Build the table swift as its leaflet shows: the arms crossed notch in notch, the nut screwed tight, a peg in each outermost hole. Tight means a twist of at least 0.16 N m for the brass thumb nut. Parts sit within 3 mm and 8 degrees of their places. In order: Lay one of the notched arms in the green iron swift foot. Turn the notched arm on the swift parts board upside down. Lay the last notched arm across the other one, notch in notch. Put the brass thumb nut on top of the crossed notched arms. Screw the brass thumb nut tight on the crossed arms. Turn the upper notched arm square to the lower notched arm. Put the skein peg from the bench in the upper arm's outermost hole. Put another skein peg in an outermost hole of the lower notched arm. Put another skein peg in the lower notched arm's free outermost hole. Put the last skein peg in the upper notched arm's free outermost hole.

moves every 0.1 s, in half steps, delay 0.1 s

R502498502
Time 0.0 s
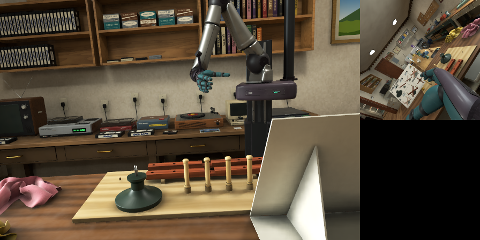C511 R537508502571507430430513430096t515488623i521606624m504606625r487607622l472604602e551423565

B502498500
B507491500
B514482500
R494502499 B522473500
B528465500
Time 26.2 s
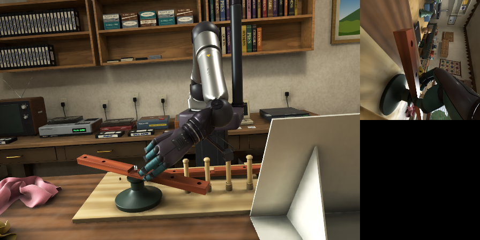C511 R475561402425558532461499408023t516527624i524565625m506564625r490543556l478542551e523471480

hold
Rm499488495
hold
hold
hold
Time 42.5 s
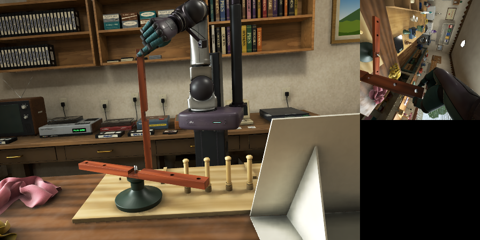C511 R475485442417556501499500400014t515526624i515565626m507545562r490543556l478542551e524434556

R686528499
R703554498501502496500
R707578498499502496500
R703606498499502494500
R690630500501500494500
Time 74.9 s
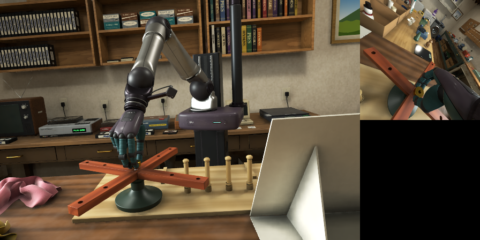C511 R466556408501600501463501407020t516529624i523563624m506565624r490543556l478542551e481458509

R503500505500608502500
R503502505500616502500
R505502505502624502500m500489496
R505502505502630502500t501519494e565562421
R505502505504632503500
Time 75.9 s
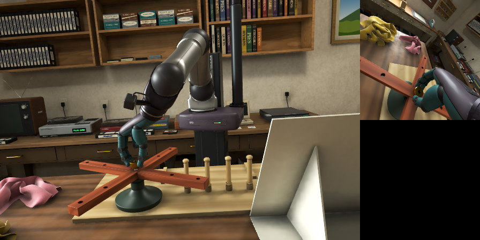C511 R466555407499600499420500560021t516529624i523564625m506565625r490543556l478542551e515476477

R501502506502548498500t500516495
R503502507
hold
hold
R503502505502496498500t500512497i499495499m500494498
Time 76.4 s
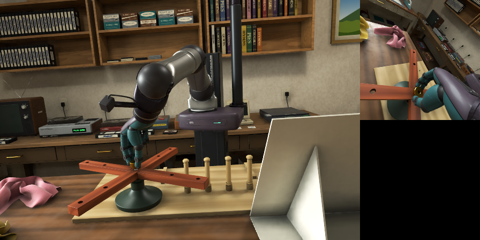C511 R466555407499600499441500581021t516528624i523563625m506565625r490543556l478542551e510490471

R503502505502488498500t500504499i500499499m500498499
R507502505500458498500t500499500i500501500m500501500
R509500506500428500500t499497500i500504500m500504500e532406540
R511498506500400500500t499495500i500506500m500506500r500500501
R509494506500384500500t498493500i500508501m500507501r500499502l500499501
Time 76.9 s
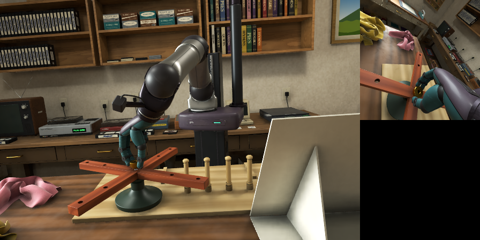C511 R466556408500600500421500562027t517525624i524567625m507567625r490543556l478542551e513482474

R506494503500374500500t499495500i500507501r500498506l501498505
R504494503500368500500t499498500i500503500r500499504l500498504
R502496500500368500500m500501500r500499506l501498504
R502496500498368500500r500499505l501498503e445436578
R500496500498372502500
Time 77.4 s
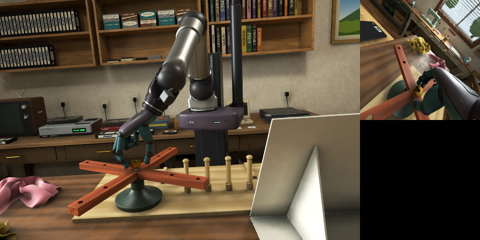C511 R467555408501600501404501472038t515520624i524573625m507573626r490541562l479539556e514459490

R498496500498380502500l500500502
R496496499498388502500r500500501
R496496499498394500500
R496494501496398499500l500501501
R496492501496396499500e309584579
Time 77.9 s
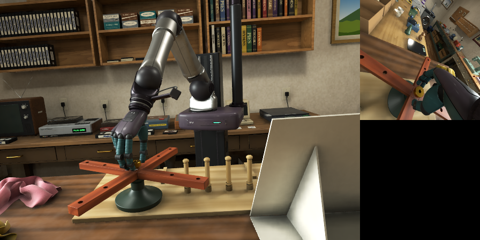C511 R467556408500600502460502408038t515520624i524573625m507573625r490540566l479538558e492454505

R498490502496392499500e312620571
R497488504496388497500
R497488504496382497500
R499492504496374497500
R502496502498370498500
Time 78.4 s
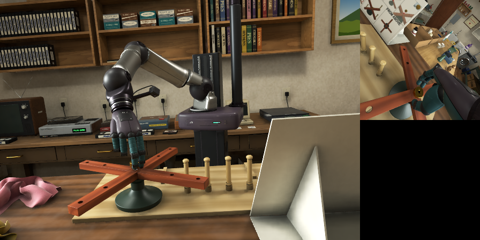C511 R467555408499600501542502409038t515520624i524573625m507573625r490540566l479539559e456478517

R504500503498370498500
R504502501498378498500
R502504500500386498500
R502502500500414498500
R504500501502450498500
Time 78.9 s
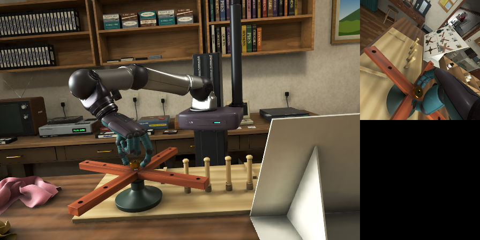C511 R466556408500600500598500478038t515520624i524573625m507573625r490540566l479539559e456501499

hold
hold
R501500504500498500500
hold
hold
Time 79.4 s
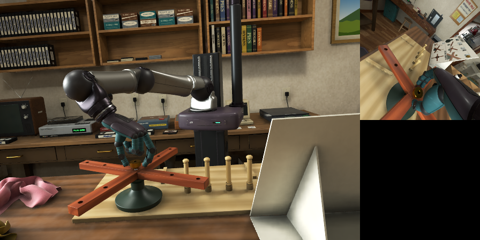C511 R467556408500600500600500493038t515520624i524573625m507573625r490540566l479539559e463505491

Rt500501500m500498500
Rt500505500i500491501m500495500
Rm500495500
Rt500504500i500495500m500495500
Rt500499500i500497500m500495500
Rt500508498i499495498m500496498r500500499
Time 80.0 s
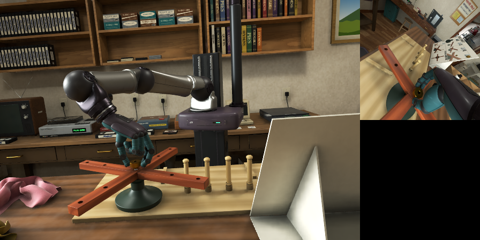C511 R467556408500600500600500493028t515524624i524565626m507568625r490540566l479539559e463505491

Rt501520495i499489497m499493497r500500497l500500498
Rt503530490i498485495m499488495l501500497
Rt502526491i498487496m499490496r500500497
R504496503500522500500t502525492i498487496m500490496r500500497l501501497
R504496503500556500500t502522493i498488496m500491497e445480568
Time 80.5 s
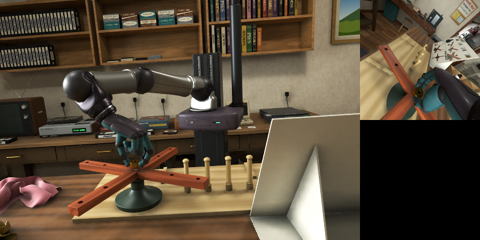C511 R466556408500600500600500493020t516528624i523562625m506564624r491540563l479539557e463505491

R504496503500588500500t501520494i499490497m500493497r500500497l500500498
R504496503498610500500t501516495i499492497m500495498r500500497l500500498
R502496502498622500500t501513497i499494498m500496499l500500498
R500496502498628500500t502511497m500497499r499501498l500501498
R498496500498630500500t502509498i499495499
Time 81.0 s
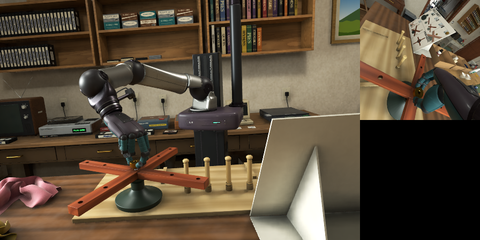C511 R467556408500600501576501435021t514527624i524562625m506564625r491540558l479540553e451495510

R498498500498626500500i499496499l500501499
R496500497498620500500t503509498r500501499l500501499
R498500498498612500500e655368452
R498500498498606502500t503510498i499495499r500501499
R500498500500604502500t503513497i499494499m500496499r500502499
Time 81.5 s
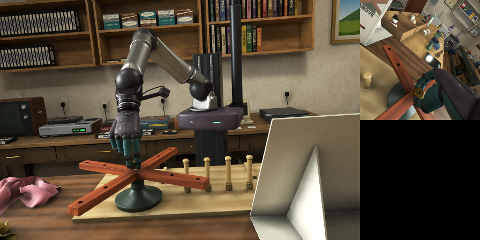C511 R467556407501600501492501400022t514527624i524562625m506564624r490541557l478541551e470464513

R500496500500604502500t503514497m500495499
R502494502500608502500t503513497i499494498e657486430
R502494502499616504500t503511497
R504496503501624504500t503509498i499495498m499496499
R505496505501630504500t502508498e575554423
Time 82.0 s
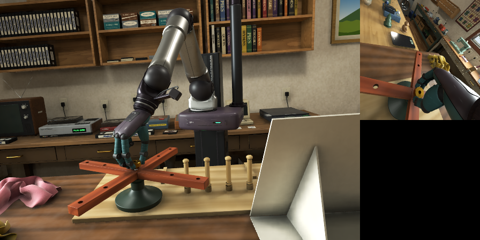C511 R466556407502600500422502438021t515528624i524562625m507565625r490543556l478541551e505454498

R505496505502632502500t502507498
R505496505502632502500m500495498
R503496505504630501500t501508498i499493498
R503496505504624501500t500510498i498492498m500494498
R501496504502614498500t500511497i498491497
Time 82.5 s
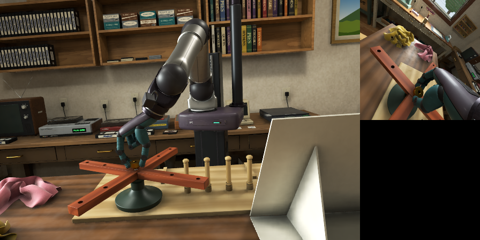C511 R466556407500600499405500532021t517528624i524563625m506565625r490543556l478541551e515470481

R501496504502594498500
R501496504500558498500t500509498
Ri499492498
hold
hold
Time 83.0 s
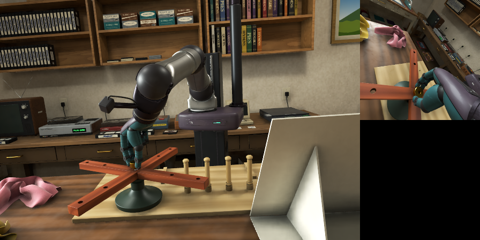C511 R466556407500600500442500581021t516528624i524563625m506565625r490543556l478541551e510490471

Rt500508498i498494498m500495498
Rt500505499i499496499m500497499
R501496504500494500500t500501500i500499500m500499500
R503496505500478500500t500498500i500502500m500502500
R505494505500446500500t500496500i500504500m500504500
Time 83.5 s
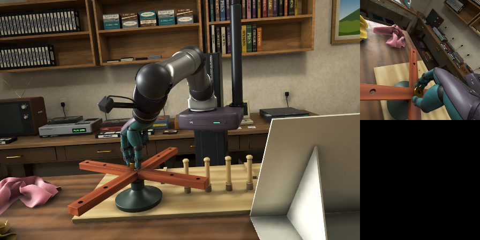C511 R466556407500600500442500581023t516527624i524563626m506566625r490543556l478541551e509490471

R507494505500418500500t499492500i500510500m500508500r500499501l500499501e536398544
R507494505500394500500t499494500i499510499m500506500r500499502l500499504e533384562
R506496503500378500500t499497500i499506499r500498506l500499503e519384574
R502496502500370502500i500501500r500499504l501499506
R500496502500366502500i500499500r500499507l501499504
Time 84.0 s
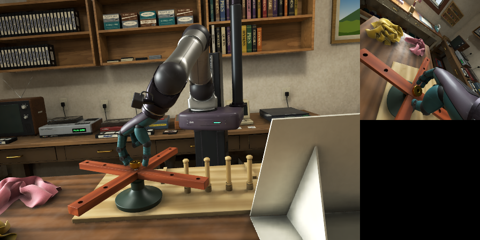C511 R467555407500600500406500534039t516520624i524575625m506573625r490542559l478540554e516470481

R499496504500366502500l501499504
R497498504500366500500i500499500r500499503l500500502
R498498502498374500500r500500501l500500501
R498498502498382500500r500500501e386480569
R498496502498390502500
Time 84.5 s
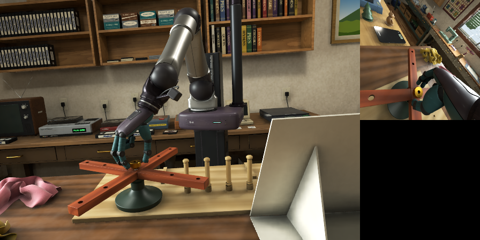C511 R466555407501600501419501441038t515520624i524573626m506573625r490540565l479539559e507454497

R495496503496394501500
R495494503496396501500
R497492504496394499500
R499490506496388499500
R499490506496382499500e345652544
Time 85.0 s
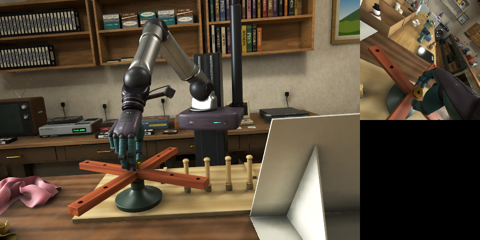C511 R466556407500600502486502401038t515520624i524573626m506573625r490540566l479539559e474461512

R501490504494376499500
R503494505496372497500
R506498503496368497500
R506502503498372500500
R504504501498380500500
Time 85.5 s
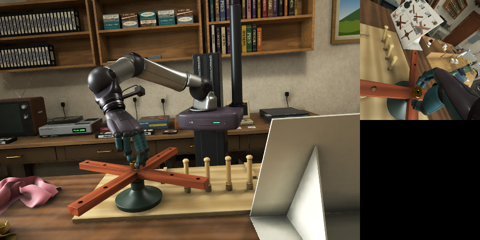C511 R466555408500600501571501429038t515520624i524573626m506573625r490540566l479539559e451492512

R502504498498390500500
R504502499498422500500
R506500501500458500500
hold
hold
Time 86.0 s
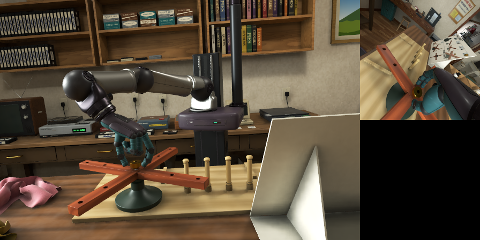C511 R466555407501600500600499491038t515520624i524573626m506573625r490540566l479539559e463505491

hold
Rt500505500i500495500m500495500
Ri500494500
Rt500505500i500494500m500495500
Rt500504500i500494500m500495500
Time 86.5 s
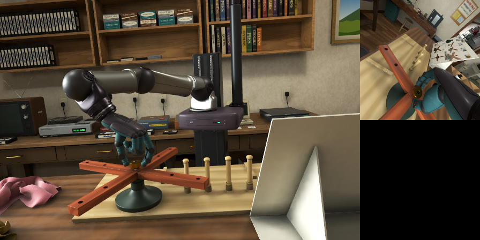C511 R466555408500600500600500493031t515524624i524569626m506570625r490540566l479539559e464505490

Rt500501500i500496500m500495500
Rt500507498i499497499m500498499r500500499
Rt501514496i499494498m500496498r500500497l500500497
Rt501515496l501500497
R502498502500504500500i499494498m500495498r500500497
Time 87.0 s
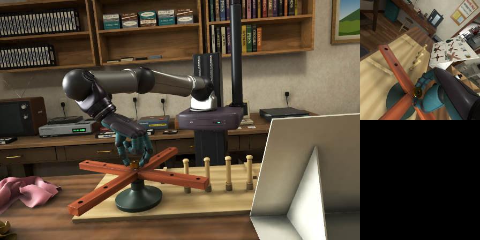C511 R466555408500600500600500493023t516527624i524565625m506565625r490540565l479539559e464505490

R504498503500530500500r500500497l501501498
R503496505500564500500t500515496i499492498m499493498l500500498e436472581
R503496505498592500500t501516496r500500497l500500498
R501496504498612500500r500500497l500500498
R500496502498624500500t502518495i499492498m500493497l500501498
